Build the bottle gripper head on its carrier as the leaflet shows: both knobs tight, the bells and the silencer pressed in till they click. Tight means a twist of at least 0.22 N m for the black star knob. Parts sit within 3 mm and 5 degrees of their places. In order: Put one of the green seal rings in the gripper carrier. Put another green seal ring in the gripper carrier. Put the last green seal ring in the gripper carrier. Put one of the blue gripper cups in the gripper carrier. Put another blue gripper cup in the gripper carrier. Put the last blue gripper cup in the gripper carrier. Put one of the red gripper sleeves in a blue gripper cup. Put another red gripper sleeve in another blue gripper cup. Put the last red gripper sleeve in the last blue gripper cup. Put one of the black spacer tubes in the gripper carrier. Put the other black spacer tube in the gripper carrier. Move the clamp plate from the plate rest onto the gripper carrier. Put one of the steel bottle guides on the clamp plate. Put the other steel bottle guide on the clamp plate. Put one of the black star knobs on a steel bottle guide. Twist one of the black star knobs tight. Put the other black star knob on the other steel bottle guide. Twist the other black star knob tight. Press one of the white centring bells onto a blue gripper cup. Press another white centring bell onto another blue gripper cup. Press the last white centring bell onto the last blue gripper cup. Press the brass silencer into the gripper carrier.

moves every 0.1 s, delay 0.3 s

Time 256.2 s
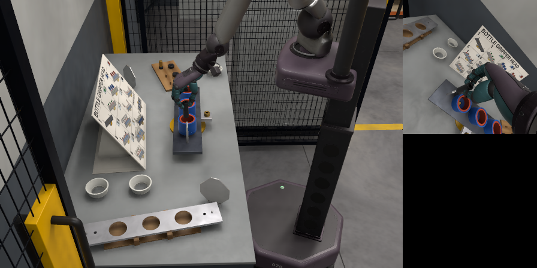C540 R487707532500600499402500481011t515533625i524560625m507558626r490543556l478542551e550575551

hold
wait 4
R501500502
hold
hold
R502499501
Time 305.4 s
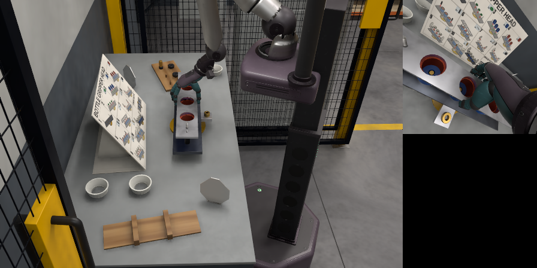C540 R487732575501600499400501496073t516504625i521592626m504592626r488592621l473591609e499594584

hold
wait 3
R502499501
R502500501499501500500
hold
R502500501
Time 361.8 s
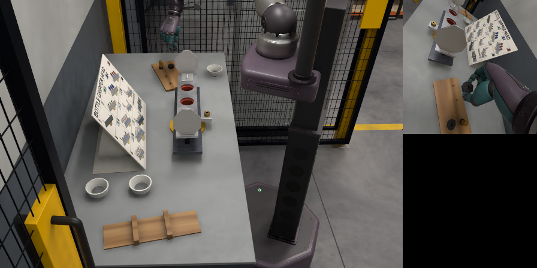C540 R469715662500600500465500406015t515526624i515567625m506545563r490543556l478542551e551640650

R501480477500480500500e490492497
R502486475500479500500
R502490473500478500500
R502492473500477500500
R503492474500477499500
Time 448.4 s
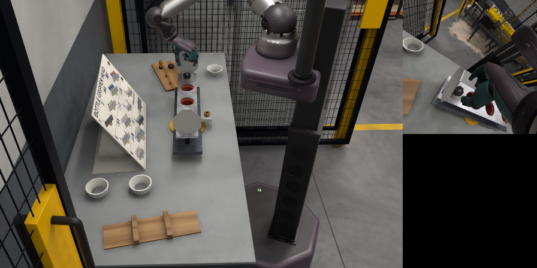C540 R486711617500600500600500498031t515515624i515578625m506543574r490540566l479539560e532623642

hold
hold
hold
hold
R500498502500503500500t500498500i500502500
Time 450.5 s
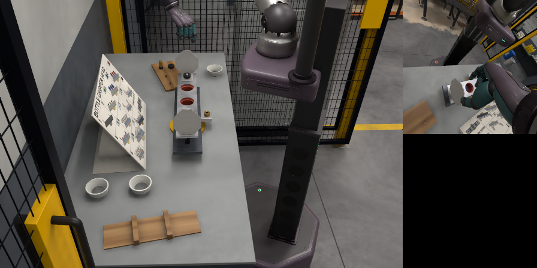C540 R486692630500600500574500432034t515513624i515580625m506544574r490540566l479539560e546615644

R499500517500524500500
R499501517500523500500
R499502517501523500500
R499502517500523500500
R498502517501524501500
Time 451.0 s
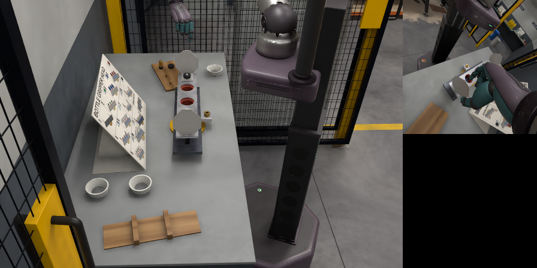C540 R485691637500600500546500411034t515513624i515580625m506544574r490540566l479539560e552616646

R499501518500524501500e515504503
R499500517500523501500
R499501518500523500500
R498502518500523500500
R497502518500524500500
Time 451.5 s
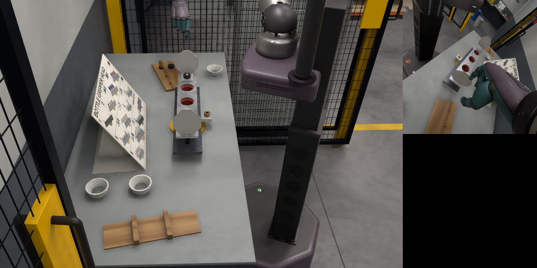C540 R484692644500600500513500401034t515513624i515580625m506544574r490540566l479539560e557617647

R497502517501524500500
R497502516501523500500
R497503515501523500500e514502501
R496506514500523501500
R495509514500523501500
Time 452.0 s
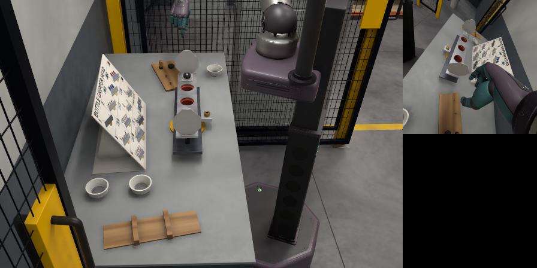C540 R482693652501600500478500402034t515513624i515580625m506544574r490540566l479539560e562617648

R495512513500523501500
R495514513500523500500
R496515513500524500500
R495515513501524500500
R495514513501524501500
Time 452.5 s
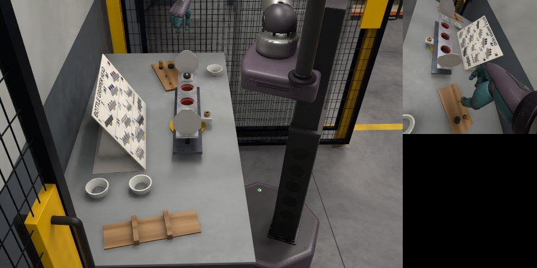C540 R480696659500600500447500415034t515513624i515580625m506544574r490540566l479539560e567619648

R495513513501523501500
R496513513500523501500
R496514514500523500500
R496514514500524500500
R495513513501524500500
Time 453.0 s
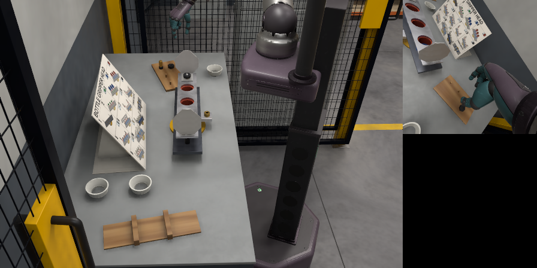C540 R478703665500600500421500439034t515513624i515580625m506544574r490540566l479539560e570619648

R495512512501523500500
R496512513501523500500
R495513513501523501500
R494514513501523501500
R493515512501524500500
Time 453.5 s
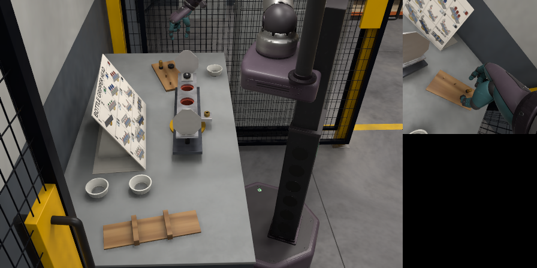C540 R476709672501600499405500470034t515513624i515580625m506544574r490540566l479539560e571617648

R492517511500524500500
R492518511500524500500
R492519511500523500500
R492519511501523500500
R492520511501523500500
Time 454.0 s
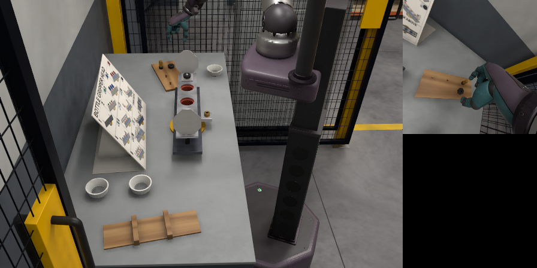C540 R473716677501600499400501504034t515513624i515580625m506544574r490540566l479539560e565614647

R492520511501523500500
R492520511501523500500
R493520510501524500500
R493520509501524500500
R494519509501524500500
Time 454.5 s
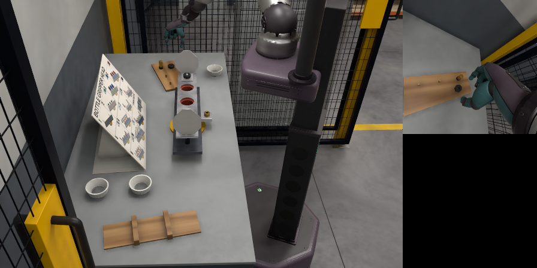C540 R469725683500600499407501537034t515513624i515580625m506544574r490540566l479539560e551612644

R493519509501523500500
R493521508501522499500
R493524507501520499500
R493528505501515499500
R496532502501509500500
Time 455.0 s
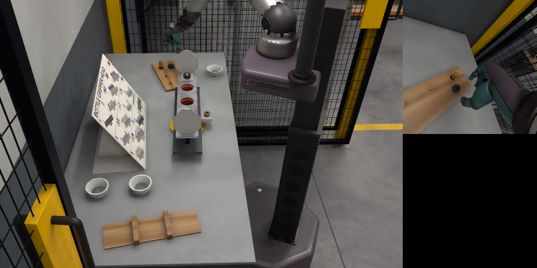C540 R466733687500600499426500567034t515513624i515580625m506544574r490540566l479539560e529612637

R498531500
R501525500
R501515500
hold
hold
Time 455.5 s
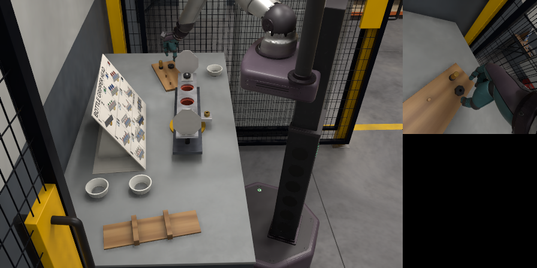C540 R463746689500600500441500581034t515513624i515580625m506544574r490540566l479539560e513621630

R501500499
hold
hold
R501503499500502500500
R500507500500504500500
R500512499
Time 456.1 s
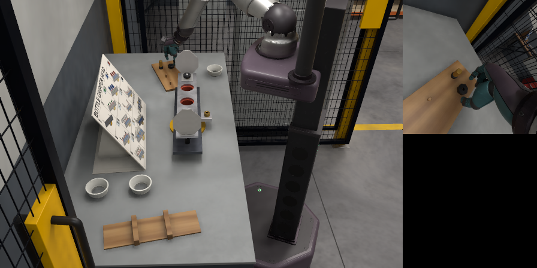C540 R463750690500600500441500581034t515513624i515580625m506544574r490540566l479539560e513625630

R499514499500502500500
R501515499
R501512500500501500500
hold
R501503499
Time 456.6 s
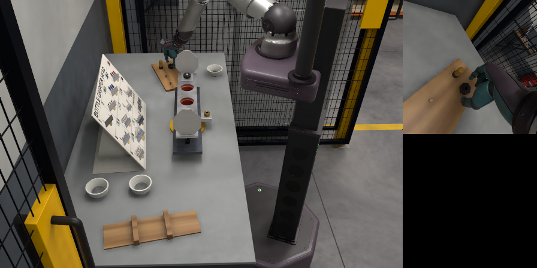C540 R463754690500600500444500583034t515513624i515580625m506544574r490540566l479539560e510628629

hold
hold
Rt500505500i500495500
hold
Rt500505500i500495500
Rt500504500i500495500
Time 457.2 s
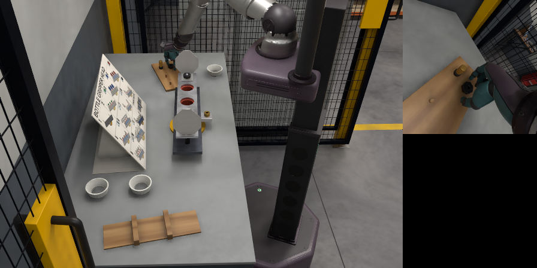C540 R463757690500600500444500583034t515513624i515580625m506544574r490540566l479539560e509631629

Rt500504500i500495500
Ri500495500
Rt500504500i500495500
Rt500504500i500495500
Rt500504500i500495500
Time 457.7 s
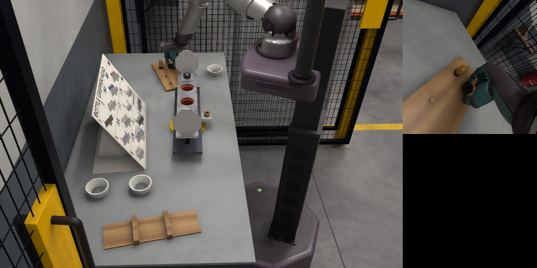C540 R463757690500600500444500583023t515520624i515573625m506543574r490540566l479539560e509631629

Rt500501500i500497500
Rt501506499i501494498m500500499r500500499l500500499
Rt501510498i501489497m500500497r500500497l500500497
Rt501511497
Rt500513497i501489497m500500497r500500497l501500497
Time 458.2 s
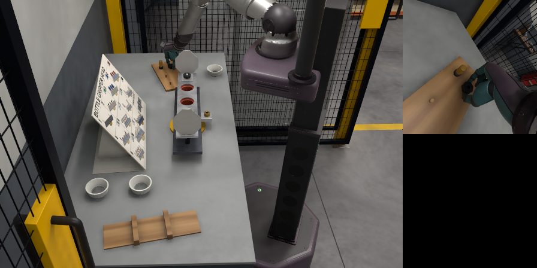C540 R463757690500600500444500583018t515523625i515569626m506543574r490540566l479539560e509631629

Ri501488497m500500497r500500497l501501498
Ri502488497m500500497l501501498
Rm500500497r500500497l500500498
Ri502487497m500500497l500500498
Rm500500497r500501497l500500498
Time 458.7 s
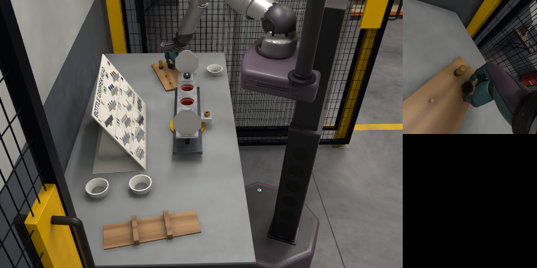C540 R463757690500600500444500583017t515524624i515567625m506544570r490540562l479540556e509631629

Rt501513497m500500497l500501498
hold
Rm500501498r500501499l500501499
hold
hold
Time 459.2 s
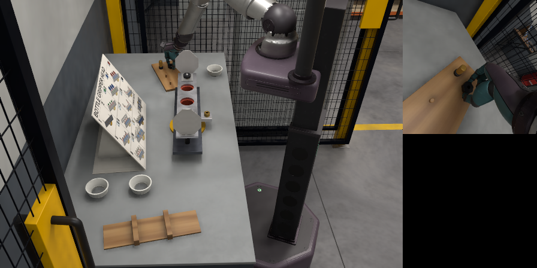C540 R463757690500600500444500583017t515524624i515567625m506544565r490541558l479540552e509631629

R501492499r499501499l500501499
R501484499
R502472499
R502463498
R502455495500498500500
R502450491500497500500
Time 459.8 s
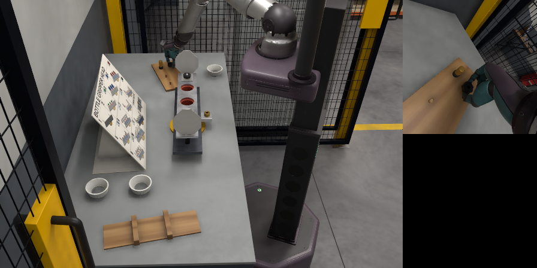C540 R463754690500600500444500583017t515524624i515567625m506545563r490542556l478542551e509629629

R503448484500496500500
R503448479500495500500
R503448476500494500500
R504448476500493500500
R504449476500493500500
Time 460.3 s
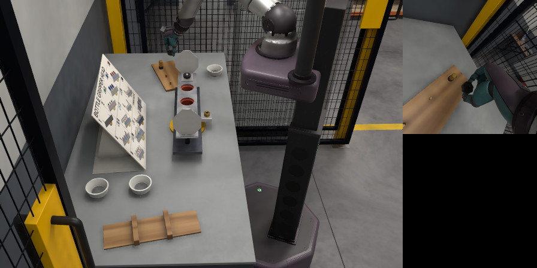C540 R464735686500600500442500581017t515524624i515567625m506545563r490542556l478542551e513613626

R504451476499493500500
R503454473499493499500
R504458469500493500500
R504464462500493500500
R505469457500492500500
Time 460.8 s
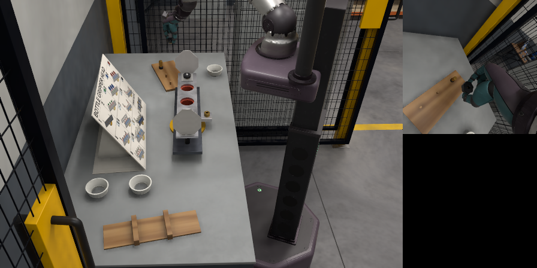C540 R465713676500600500434500575017t515524624i515567625m506545563r490542556l478542551e521593619

R505473452499491500500
R506475449499491500500
R505476448499491500500
R503477447500491499500
R503478448500491499500
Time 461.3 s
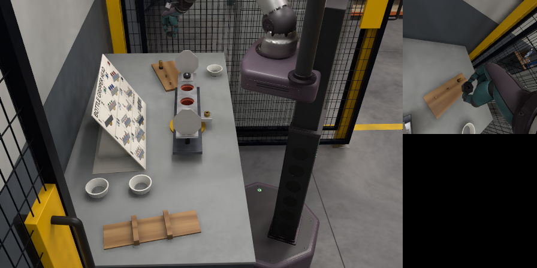C540 R467699659500600500426500567017t515524624i515567625m506545563r490542556l478542551e529579608

R503479449500491500500
R505482449499491500500
R507485449499491500500
R508492447499490500500
R508499445500490500500
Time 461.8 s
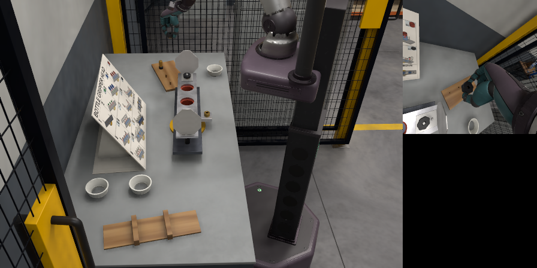C540 R468690637500600501418500557017t515524624i515567625m506545563r490542556l478542551e536568595

R509505445500489500500
R510509445500489500500
R509511445499489500500
R507511445499489500500
R505510445500489500500
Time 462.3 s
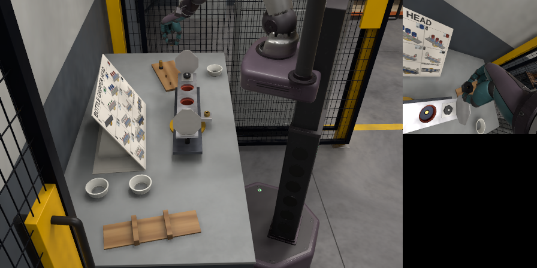C540 R471688614500600500410500544017t515524624i515567625m506545563r490542556l478542551e542563585

R505510446500488500500
R506512446500488500500
R507513447499489500500t500512497r500501500
R508514448499490500500
R509513448500491500500
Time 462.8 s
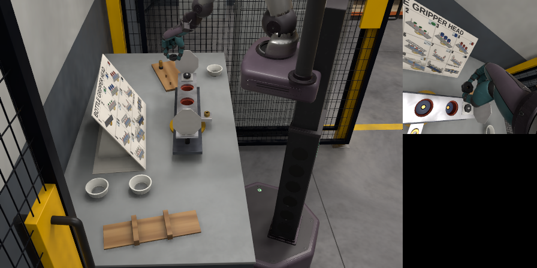C540 R474693591500600501404500528017t515524624i515567625m506545563r490542556l478542551e540562579

R512514447500492500500
R515514446500493500500
R518516447499493500500
R518517449499494500500
R519518449499494500500
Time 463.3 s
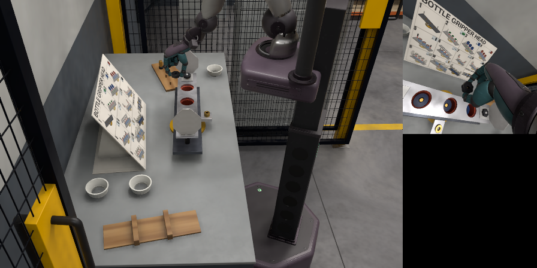C540 R477699569500600500401500515017t515524624i515567625m506545563r490543556l478542551e534564572

R518518449500495500500
R517518450500495500500
R515519453500495500500
R511522461
R507525470
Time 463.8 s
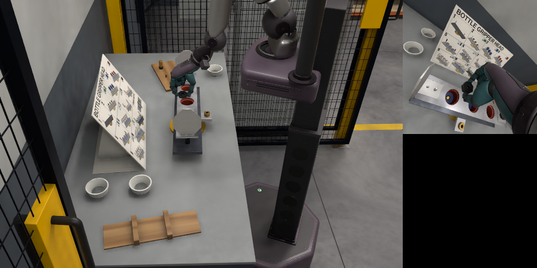C540 R485706546500600500400500506017t515524624i515567625m506545563r490543556l478542551e524568562

R504525481
R503521490
R502512496
R502505499
hold
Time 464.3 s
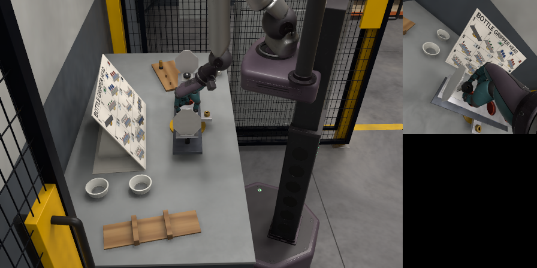C540 R488716532501600500400500503017t515524624i515567625m506545563r490543556l478542551e513577549

hold
hold
hold
hold
R501499502
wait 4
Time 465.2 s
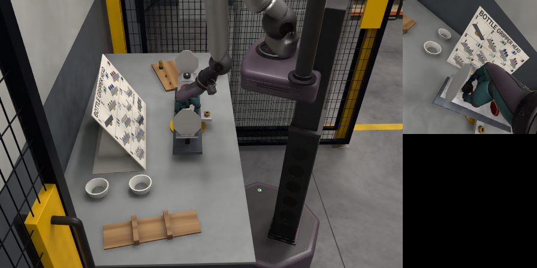C540 R488719531500600500400500503017t515524624i515567625m506545563r490543556l478542551e509581548

R501500501
R501501502
R501502502
R501502502
R501503501
R501503501
R501503501
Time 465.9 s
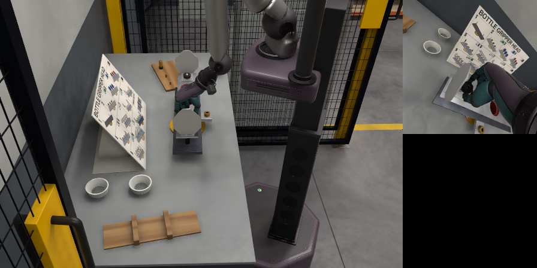C540 R488719532500600500400500503017t515524624i515567625m506545563r490543556l478542551e508581548

R501502502
R502502501
R502502501
R502503500
R501503500
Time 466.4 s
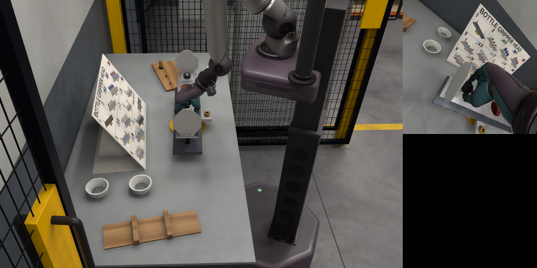C540 R488720532501600500400501502017t515524624i515567625m506545563r490543556l478542551e507583548

R501503501
R501503501
R501503501
R501503501
R502502501
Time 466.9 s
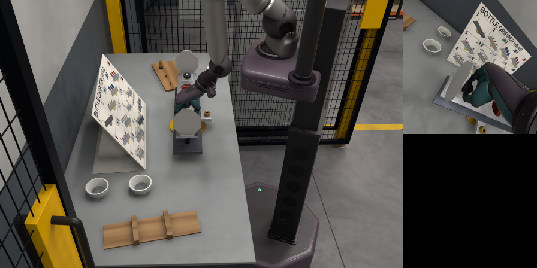C540 R488722532500600500400500503016t515525624i515567625m506545563r490543556l478542551e505584548

R502502501
R502502501
R501502501
R501502501
R501502501
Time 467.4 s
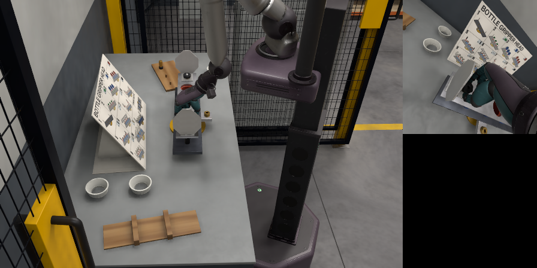C540 R488723532500600500400500503016t515525624i515567625m506545563r490543556l478542551e504586548

R501503501
R501503501
R501503501
R502502501
R502502500
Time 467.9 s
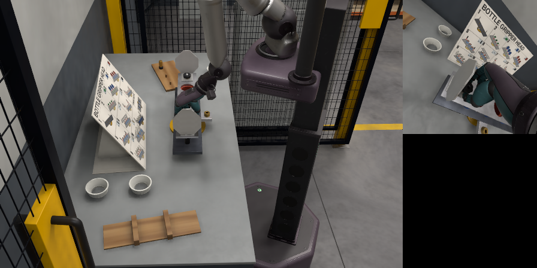C540 R488724532500600500400500502016t515525624i515567625m506545563r490543556l478542551e503587547

R502502500
hold
hold
hold
hold
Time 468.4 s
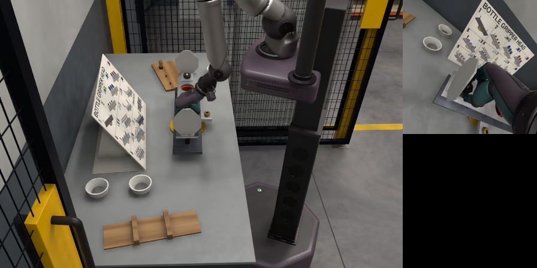C540 R488726532500600500400500503016t515525624i515567625m506545563r490543556l478542551e502588547

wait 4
Rt501504499i501496499m500500501r500500501l500500501
Rt500496500i500504500m500500502r500499502
Rt498495500i502504500m500500503r500499502l500499502
Rt492497500i508502500m500500503r500499502l501499502
Rt486503500i514497500r500500502
Rt483508500i515493500m500500502r500500502l501500502
Rt488509500i510491500
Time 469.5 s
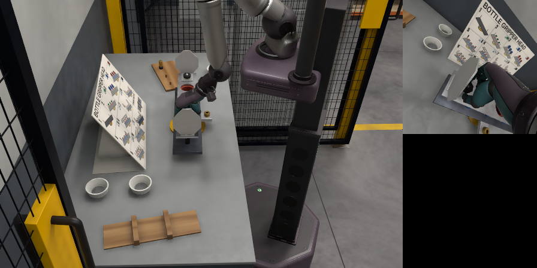C540 R488726532500600500400500503022t514521624i516571625m506545565r490542558l478542552e501589547

Rt497509500i502491499m500500502r500500501
Rt505510499i496490498r500500501
Rt508511499i493489497
Rt508505500i494491498
Rt508504500i494492498r500500501l500500501
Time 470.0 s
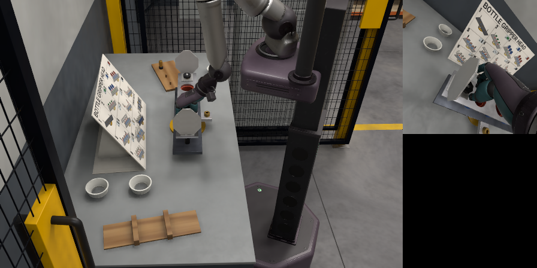C540 R488726532500600500400500503008t497531624i533562625m506544568r490542561l479541555e501589547

Rt509503500i493492498
Rt510503499i493493497m500500501
Rt511504499i492493497
Rt511505498i492492497
Rt511506498i492491497
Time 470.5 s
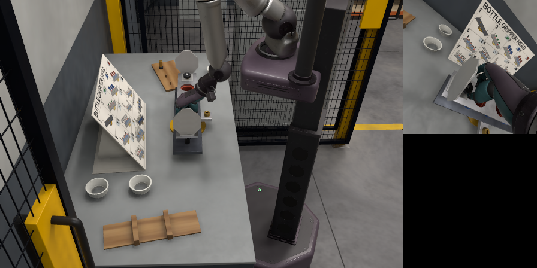C540 R488726532500600500400500502008t502531624i529564626m506545569r490542562l478541556e501589547

Rt510507498i494491497
Ri496490497
Rt503498500i497501500
Rt502495500i499504500
Rt501495500i500504500
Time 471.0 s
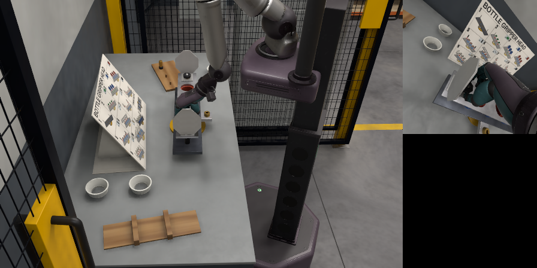C540 R488726532500600500400500503015t512526624i517567626m506545570r490542562l478541556e501589547

Rt495497500i505502500
Rt488501500i511498500
Rt483506500i515494500
Rt485509499i513492499
Rt494509499i506492499
